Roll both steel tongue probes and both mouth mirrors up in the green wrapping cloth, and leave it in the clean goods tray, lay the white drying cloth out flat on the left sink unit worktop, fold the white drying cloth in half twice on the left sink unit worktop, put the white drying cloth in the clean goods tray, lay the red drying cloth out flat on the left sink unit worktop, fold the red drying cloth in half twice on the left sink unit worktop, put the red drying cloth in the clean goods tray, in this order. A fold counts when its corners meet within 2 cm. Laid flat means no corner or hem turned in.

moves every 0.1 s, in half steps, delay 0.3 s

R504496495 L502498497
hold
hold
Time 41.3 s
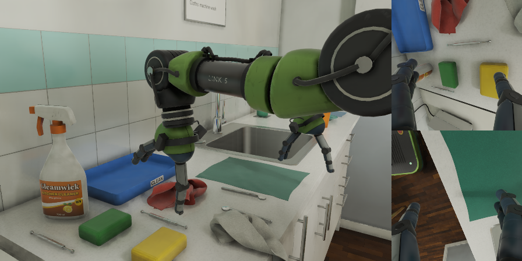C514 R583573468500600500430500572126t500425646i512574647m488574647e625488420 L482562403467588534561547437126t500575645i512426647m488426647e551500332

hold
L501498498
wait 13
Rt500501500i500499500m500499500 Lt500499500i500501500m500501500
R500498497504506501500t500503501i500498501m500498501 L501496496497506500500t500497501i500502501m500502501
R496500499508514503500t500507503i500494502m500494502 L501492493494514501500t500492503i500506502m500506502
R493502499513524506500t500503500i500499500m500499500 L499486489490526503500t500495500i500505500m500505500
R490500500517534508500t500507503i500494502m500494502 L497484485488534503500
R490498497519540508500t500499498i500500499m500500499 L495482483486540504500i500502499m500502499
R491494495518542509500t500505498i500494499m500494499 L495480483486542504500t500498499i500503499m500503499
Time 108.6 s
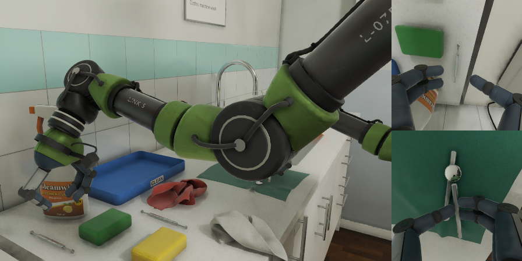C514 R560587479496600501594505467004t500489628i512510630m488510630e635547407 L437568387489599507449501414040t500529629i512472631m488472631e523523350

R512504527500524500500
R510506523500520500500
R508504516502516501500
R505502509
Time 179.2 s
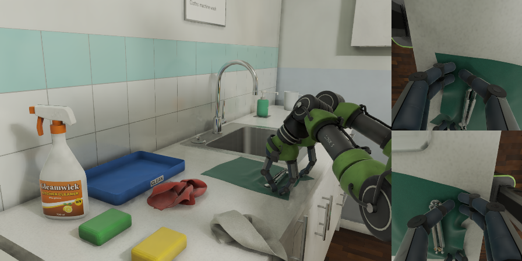C514 R587589488500600500588500452006t500488645i512511646m488511646e655558416 L562589454499600500417499556005t500512645i512489646m488490646e584555360

R528500497i500502501 L529500480
R529500495i500503501 L527500478
R529500495 L526500480m500499500
R528500497 L526500480
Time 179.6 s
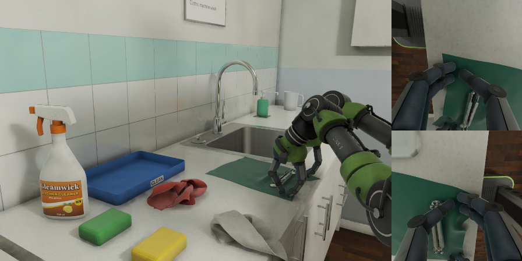C514 R591589488500600500588500452005t500488646i512509647m488511646e656558413 L566589451499600500417499556005t500512645i512489646m488490646e585556357

R525500497i500503501 L525500481
R518500496 L518500486
Ri500503500
Li500499501m500499501
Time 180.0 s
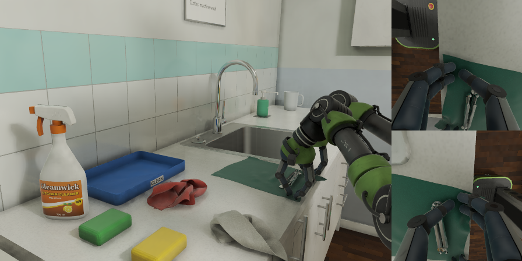C514 R596589487500600500588500452006t500488646i512510647m488511646e657557410 L570589448499600500417499556005t500512645i512489646m488490646e586557354

Lt500500501
Ri500502501
hold
hold
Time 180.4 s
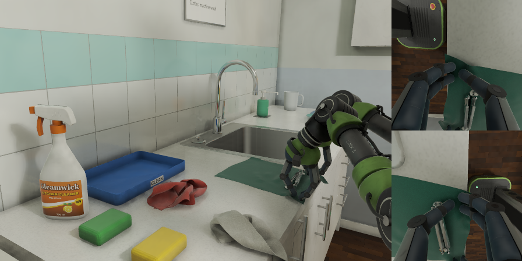C514 R597589487500600500588500452007t500488645i512512646m488511646e658557409 L572589447499600500417499556005t500512645i512490647m488490647e586557354

hold
R501502498
R501504498 L500502497500500497500m500499500
R501504498503502500500i500501501 L502504497
R504504498 L506504492
L510502490t500501500
R505504497500500500500 L511502489m500501500
R505504497i500501501 L511502489
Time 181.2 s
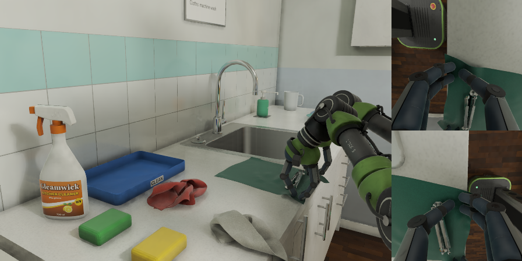C514 R597589487500600500587500451006t500488645i512512647m488511646e658557409 L572589446500600500417500556006t500512646i512489647m488489647e586557354

R505504497 L511502489
R507504495i500502501m500499500 L513504487
L513504487
R507504495i500503501 L510504487
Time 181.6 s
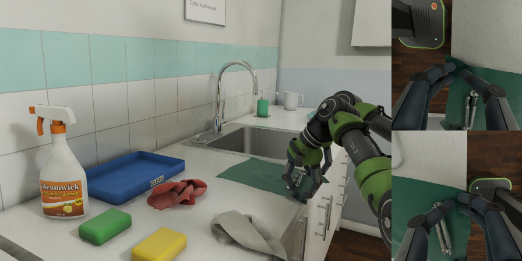C514 R598589487500600501587500451006t500488645i512510646m488511646e658556408 L574589445500600500417500556006t500513646i512489647m488489647e587557352

L507502491t500499500
Rm500501500
Rt500499500i500503501
Ri500504501m500501501
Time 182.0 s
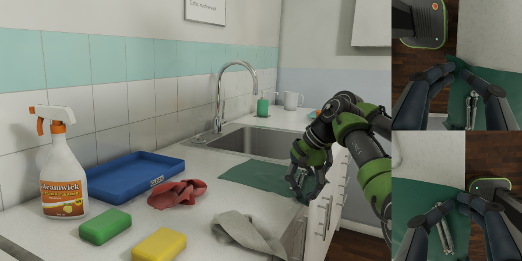C514 R598589486500600501587500451005t500488645i512510646m488510646e658556407 L575589444500600500417500556006t500513646i512489647m488490647e587558351

hold
hold
R501492498 L501492496
R501482498497500500500 L500482497
R501480498 L500480497
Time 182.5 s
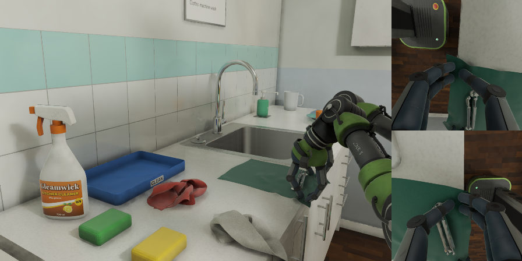C514 R598589486500600501587500451006t500487645i512511646m488510646e659556407 L576589443500600500417500556006t500512646i512489647m488490647e587558351

Rt500501500i500499500
Ri500498499m500500499
hold
L501498498
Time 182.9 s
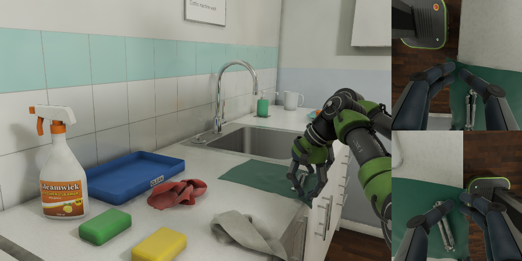C514 R599587486500600499587500451008t500487645i512514647m488511647e658557408 L576586443501600500417501556005t500512646i512489647m488490647e587558351

Ri500499500
hold
hold
L501500498
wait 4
B496500500
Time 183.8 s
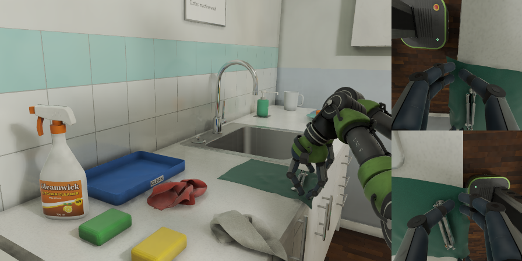C514 R599586486500600499587500451006t500488645i512511647m488511646e658557408 L576586443501600500417501556005t500512646i512489647m488490647e587557352

B485500500
B469500500
B457500500
L512494491 B452500500
B457500500
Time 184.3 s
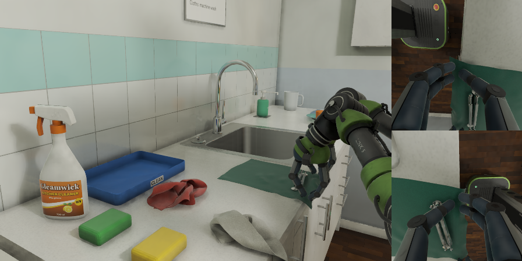C514 R603587484501600499587499451006t500488645i512511647m488511646e663557404 L580587441501600499417501556005t500512646i512489647m488490647e593558348

B470500500
L488504506500498500500 B487500500
hold
L487506507
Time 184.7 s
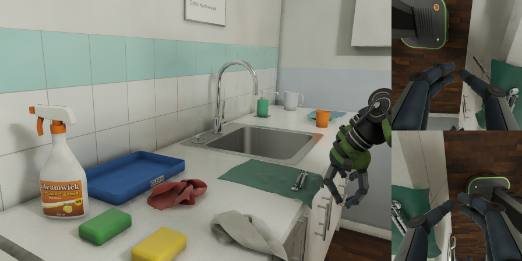C514 R621585472499600500587501451006t500488645i512511647m488511646e678557395 L598585429500600500417500556005t500512646i512489647m488490647e608557339

hold
hold
hold
hold
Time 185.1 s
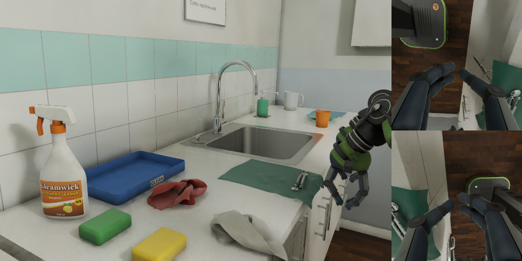C514 R618587474500600499587499451006t500488645i512511647m488511646e678557395 L595587431500600500417500555005t500512646i512489647m488490647e608557339

hold
hold
hold
hold
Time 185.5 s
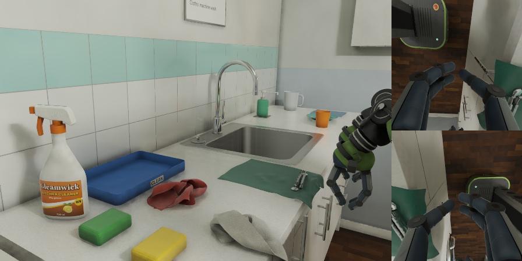C514 R620586472500600499587500451006t500488645i512511647m488511646e679557395 L597586430500600500417500555005t500512646i512489647m488490647e608557338

hold
hold
R493498499502500504500t500495500i500505500m500505500 L492500504503500505500t500504500i500497500m500496500
R479498504505500509500i500504500 L480500509505500509500
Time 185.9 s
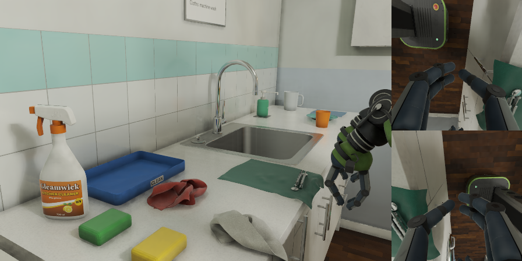C514 R619586473500600499587500451006t500488645i512511647m488511646e679557395 L597586430500600500417500555005t500512646i512489647m488490647e608557338

R464498510510502516500t500487500i500512500m500512500 L464500520510500516500t500512500i500489500m500488500
R454498512514502521500t500496500i500504500m500504500 L452500526514500521500t500503500i500497500m500497500
R448500515517502524500t500490500i500510500m500510500 L445502531517498526500t500509500i500490500m500490500
R443500514517502526500t500497500i500504500m500504500 L441502533519498528500t500502500i500497500m500497500
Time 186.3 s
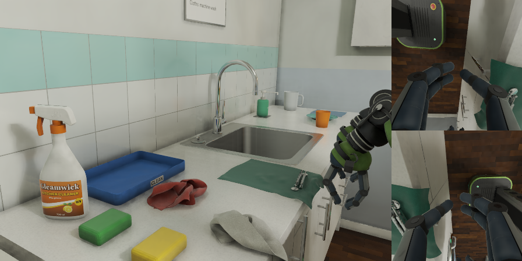C514 R617586474496600502587504451016t500483645i512516647m488516646e679557395 L594586432496600502417495555014t500516646i512485647m488485647e608557338

R442500515517502526500t500489500i500512500m500512500 L443504534519498528500t500511500i500489500m500489500
R444500517519502528500t500497500i500504500m500504500 L445504531520500529500t500503500i500497500m500497500
R445508518519500530500t500490500i500511500m500510500 L453512527519500530500t500510500i500490500m500490500
R452516518521500535500t500497500i500503500m500503500 L464518520521500532500t500502500i500497500m500497500
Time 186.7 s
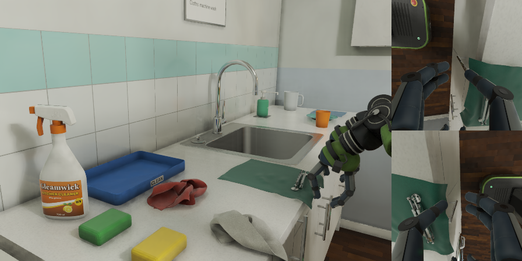C514 R607586477483598511585520451033t500474645i512524647m488524646e681556394 L584587438482598512418478553029t500524646i512478647m488478647e608558338

R457524519521500535500t500489500i500511500m500511500 L472520516519500530500t500510500i500490500m500490500
R462530519521502532500t500483500i500516500m500517500 L476520514519500528500t500516500i500484500m500484500
R468536518515502522500t500476500i500524500m500524500 L476514514t500521500i500479500m500479500
R470538519t500473500i500527500m500525500 L476510514507500511500i500484499
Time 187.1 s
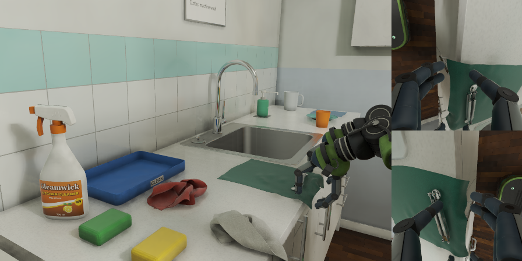C514 R598588481466592521580540455048t500467646i512532647m488532646e683555392 L577589442466591522423459550043t500531646i512470647m488470647e608558336

R468530521t500480500i500521500m500520500 L475504516
R465516521m500513499 L476502514
R471506518i500505499 L479500511
R477500513m500503500 L484500508
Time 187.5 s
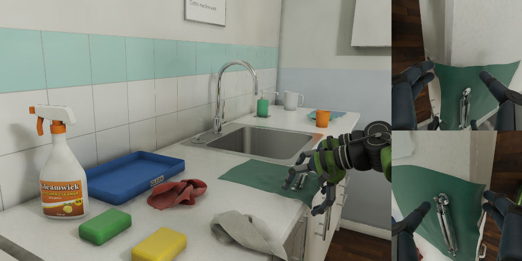C514 R593594484458587528575550457105t500438646i512561647m488559647e683556393 L573591445458587527427450547083t500551646i512451647m488451647e607558336

R485498506m500501500
L497498500
hold
R501498498
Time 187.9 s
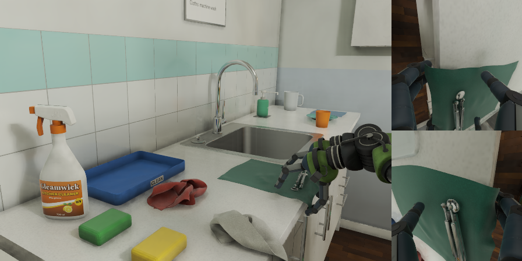C514 R588595487458586528575550457115t500434646i512565647m488566646e680557397 L570592447458587527427450547085t500552646i512450647m488450647e607558338

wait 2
R504494495t500502501i500498501m500498501 L500494497
R508490493t500506501i500495501m500494501 L500490497
R512484491498500499500t500501500i500498500m500498500 L500484497
R516478490t500506501i500495501m500495501 L501480498502502501500
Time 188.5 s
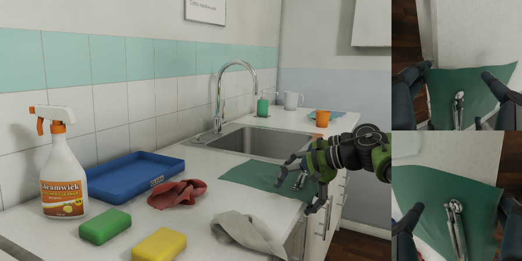C514 R588595487458586528575550457114t500434646i512565647m488565647e680557398 L569591447458587527427450547085t500552646i512450647m488450647e607558338

R516474490t500500499i500499500m500499500 L501476498
R512470491t500502500i500498500m500497500 L501476498
R511468493t500510501i500491501m500491501 L498474499t500497500i500503500m500502500
R509466492t500502499i500497499m500497499 L498476499t500498500
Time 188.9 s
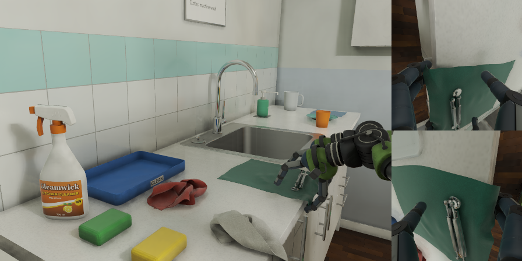C514 R590592486458587527575550457105t500439647i512561647m488561647e681557396 L569589447458586528428450547085t500552646i512450647m488450647e607558337

R511466493495498493500t500502499i500497499m500497499 L498478499498500499500t500496500i500504500m500503500
R512468491491498485500t500500499i500498499m500498499 L498480499498500496500t500488499i500510500m500509500
R511472493490500484500t500503499i500496499m500496499 L500484500497500495500t500496500i500505500m500504500
R509480495490500484500t500504500i500495500m500495500 L500492500496500492500t500497500m500504500
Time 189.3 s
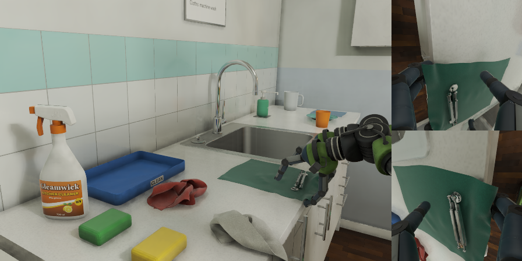C514 R592587485459587526576549457096t500443646i512556647m488556647e681556395 L569585447458586528428450548081t500549646i512452646m488451647e607558338

R507486495t500504500 L501496498
Rt500503500i500497500m500496500
Rt500508500i500493500m500493500 L502498497498500499500
Rt500501500i500499500m500499500
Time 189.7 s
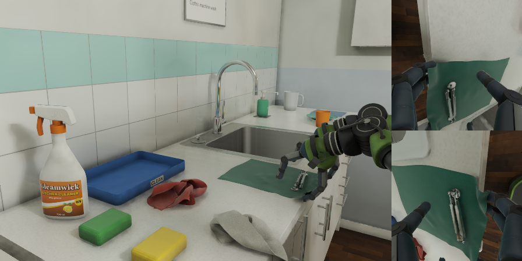C514 R593584484466592521580540455089t500446646i512552647m488551646e679557398 L569583448461588526426453548070t500544646i512458646m488456647e607557339

Rm500502500
hold
Rt500499500
hold
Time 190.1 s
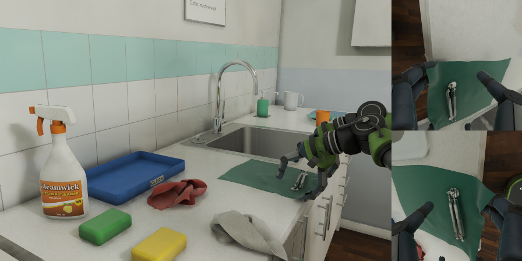C514 R594583484467592521580539454082t500449646i512549647m488548647e679557398 L569583447462589525426454549070t500544646i512458646m488457647e607557340

Rt500502500i500497500m500497500 Lt500498500i500502500m500502500
R502498497t500503500 L501500496t500497500
R505500497t500501500i500498500m500498500 L504502495t500499500
R509502495t500508500i500495500m500495500 L508504493t500495500i500505500m500505500
R512504491t500507500i500493500m500492500 L511504493t500493500i500507500m500507500
R515506491501502498500t500511500i500488500m500488500 L512506491t500488500i500512500m500512500
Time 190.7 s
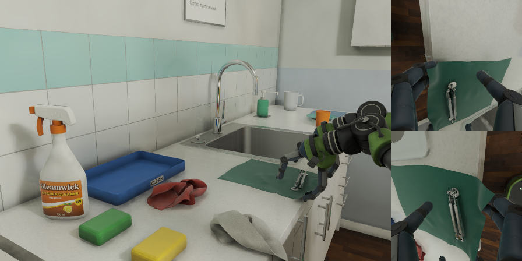C514 R594583484467592521580539454081t500450646i512548647m488548646e679557398 L569583447462589525426454549067t500542646i512459646m488458647e607557340

R516506490t500511500i500488500m500488500 L513506490t500498500i500502500m500502500
R516506490t500512500i500488500m500488500 L513506490t500490498i500508499m500508499
R516506490t500512500i500488500m500488500 L515506491t500495500i500505500
R515506491t500512500i500488500m500488500 L515506491t500488500i500512500m500513500
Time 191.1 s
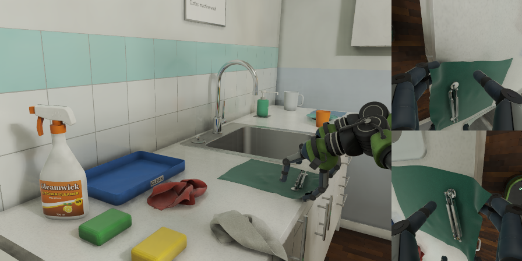C514 R595584483467592521580539454064t500459646i512540647m488540646e680557396 L571584447462589525426454549050t500534646i512467647m488466647e607557338

R515506491t500513500i500488500m500488500 L515506491t500489500i500511500m500512500
R516506490t500513500i500488500m500488500 L515506491498498499500t500488500i500512500m500511500
R516506490t500506500i500495500m500495500 L515506491t500495500i500505500m500505500
R515506491t500506500i500495500m500495500 L512506491t500495500i500504500m500505500
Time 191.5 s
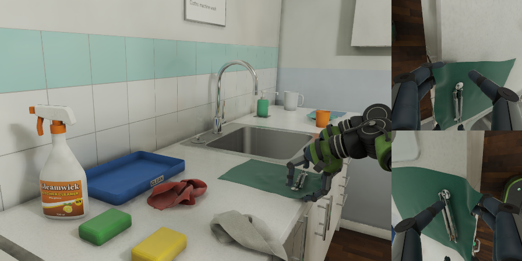C514 R598586482468592521580539454036t500473646i512526647m488526647e682556394 L573586445462589525426454549034t500526646i512474647m488474647e607558337

R512504491t500506500i500495500m500495500 L511506493500500500500t500495500i500505500m500505500
R508502493i500495500 Lm500505500
Rt500506500i500494500m500495500 Lt500495500i500505500m500505500
Rt500506500i500494500m500495500 Lt500495500i500505500m500505500
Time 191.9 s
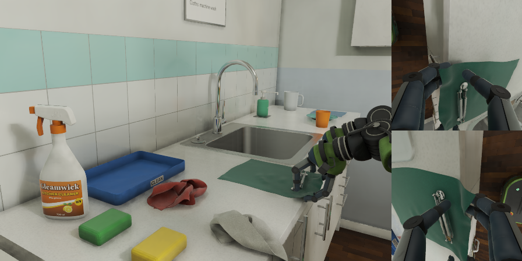C514 R600587481468592521580539454018t500483646i512518647m488518647e683555392 L575587444462589524425455549017t500517645i512482646m488482647e608558337

Rt500506500i500494500m500495500 Lt500495500i500505500m500505500
Rt500506500i500494500m500495500 Lt500495500i500505500m500505500
Rt500506500i500494500m500495500 Lt500495500i500505500m500505500
Rt500506500i500494500m500495500 Lt500495500i500505500m500505500
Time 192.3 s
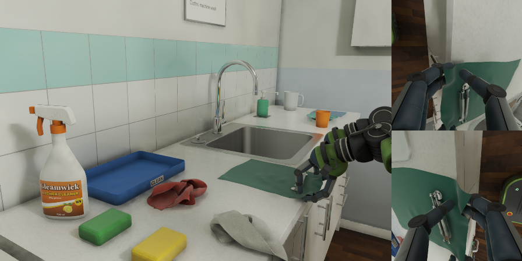C514 R601587480468592521580539454004t500490646i512511647m488512647e683555391 L575587444462589524425455549006t500511645i512488647m488488647e608558336

Rt500505499i500494499m500494499 Lt500495500i500505500m500505500
Ri500493499m500494500 Lt500495500i500505500m500506500
Rt500503498m500493499 Li500506499m500507499
Rt500507497i500494497m500496498 Lt500492496i500506497m500507497
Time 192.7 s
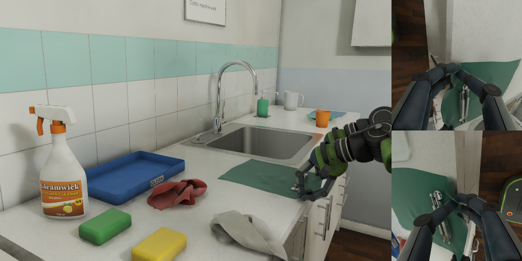C514 R601587480468592521580539454000t500494647i512507648m488508647e683555391 L575587444462589524425455549000t500506646i512493647m488493647e608558336

Rt500517492i500487494m500489495 Lt500482490i500514493m500515493
Rt500525486i500481490m500483491 Lt500474484i500521489m500521489
Rt500528483i500478488m500480489 Lt500473483i500521489m500522488
Rt500527483 Lt500474484
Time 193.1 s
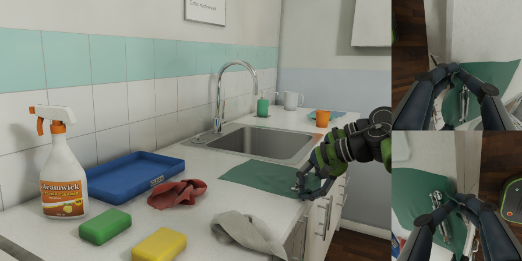C514 R601587480468592521580539454000t500493647i512505648m488506648e683555391 L575587444462589524425455549000t500505647i512494648m488494648e608558336

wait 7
R499496502 L498494499500500497500
R498492506498500496500 L494490501498500496500
R496486512495500493500 L490484503496500492500
R492480517495500491500 L488480506493500489500
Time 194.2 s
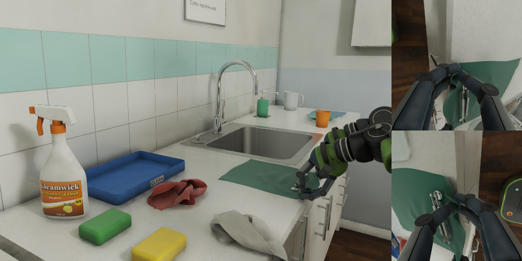C514 R601587480468592521580539454000t500496646i512504647m488505647e683555391 L575587444462589524425455549000t500503646i512496647m488496647e608558336

R489478520493500489500 L485478509493500487500
R489476520493500489500 L484476510493500487500
R489476520493500489500 L483478509491500488500
R489476520493500489500 L483476509491500488500
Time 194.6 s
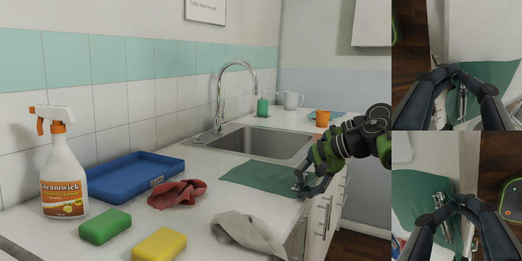C514 R600585483471594519581535453000t500496646i512504647m488505647e680557396 L574585445466591522423460550000t500503646i512496647m488496647e607557340

R488478521493500489500 L484478508490500487500
R487478523494500488500 L481478508491500485500
R487482523493500487500 L480482509491500485500
R486482524493500487500 L477482510491500485500
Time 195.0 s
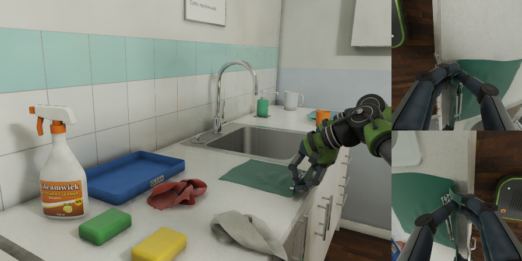C514 R598582486477596515583528452000t500496646i512504647m488505647e674558404 L571582447473595518421468551000t500503646i512496647m488496647e606556345

R486482524493500487500 L478482508490500484500
R486482524494500488500 L478482508490500484500
R486484524494500488500 L477482507488500486500
R486484524494500488500 L477484507490498487500
